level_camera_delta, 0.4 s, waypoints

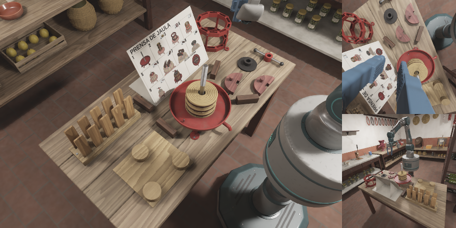R 236 590 811, 0 99 13, 7 13 -99, 30. Base. Camera 1029, 0 83 55, 100 1 0

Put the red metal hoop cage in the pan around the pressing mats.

R536563643491457497521 B500500500
